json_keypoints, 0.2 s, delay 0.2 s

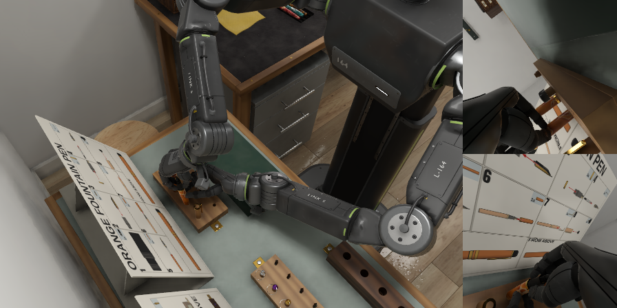R 572 -107 110, -10 5 -99, 65 -75 -11, 6, tips 10 29 105, 20 49 105, 5 47 104, -8 34 49, -18 33 44. L 556 -101 68, 96 -25 -14, 26 97 0, 0, tips 13 -32 104, 13 -47 106, 5 -37 62, -8 -34 56, -18 -33 50. Base. Camera 791 344 917, -37 -45 -81, -78 63 0
{"right": {"points": [583.9, -113.4, 229.5, 563.5, -97.4, 111.7, 580.4, -116.9, 108.9], "thumb": [10.5, 29.5, 104.5], "index": [20.0, 48.9, 105.0], "middle": [4.9, 47.1, 104.3], "ring": [-8.0, 34.0, 49.3], "little": [-17.6, 33.3, 44.3]}, "left": {"points": [440.6, -71.0, 84.8, 558.1, -91.7, 68.1, 553.0, -111.1, 68.2], "thumb": [12.5, -32.2, 104.1], "index": [13.3, -47.4, 105.8], "middle": [5.3, -36.6, 62.4], "ring": [-8.4, -33.7, 55.6], "little": [-18.1, -32.8, 50.1]}, "base": [0.0, 0.0, 0.000]}

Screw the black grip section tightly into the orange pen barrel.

{"right": {"points": [585.0, -112.6, 229.2, 556.4, -104.5, 111.7, 589.4, -110.2, 108.1], "thumb": [11.7, 24.9, 103.5], "index": [20.0, 55.2, 104.9], "middle": [4.7, 53.4, 104.2], "ring": [-8.0, 34.1, 50.2], "little": [-17.5, 32.7, 45.0]}, "left": {"points": [445.5, -72.1, 85.1, 563.1, -92.4, 68.5, 558.0, -111.8, 68.6], "thumb": [13.5, -38.2, 102.8], "index": [14.0, -40.8, 103.7], "ring": [-8.4, -33.7, 55.7], "little": [-17.9, -32.8, 50.2]}, "base": [0.0, 0.1, 0.000]}
